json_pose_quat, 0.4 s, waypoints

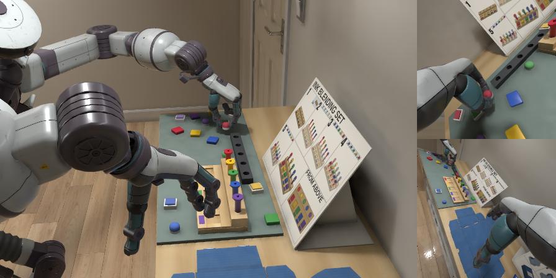R 499 -636 290, 0 0 -100, 87 50 0, 119, tips 21 -14 152, 30 130 154, 6 130 155. L 795 147 54, 3 -1 -100, -90 44 -3, 9, tips 21 -35 153, 24 -76 155, 9 -54 89. Base. Camera 443 -1235 763, 18 86 -48, 98 -22 -3
{"right": {"position": [0.499, -0.636, 0.290], "rotation": [0.000, -0.501, -0.866, 0.001], "gripper": 0.119, "thumb": [0.021, -0.014, 0.152], "index": [0.030, 0.130, 0.154], "middle": [0.006, 0.130, 0.155]}, "left": {"position": [0.795, 0.147, 0.054], "rotation": [0.010, -0.530, 0.848, -0.009], "gripper": 0.009, "thumb": [0.021, -0.035, 0.153], "index": [0.024, -0.076, 0.155], "middle": [0.009, -0.054, 0.089]}, "base": [0.000, 0.000, 0.000]}

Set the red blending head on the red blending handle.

{"right": {"position": [0.499, -0.637, 0.291], "thumb": [0.021, -0.013, 0.152]}, "left": {"position": [0.781, 0.088, 0.122], "gripper": 0.000, "thumb": [0.022, -0.047, 0.150], "index": [0.026, -0.063, 0.151], "middle": [0.009, -0.054, 0.083]}}
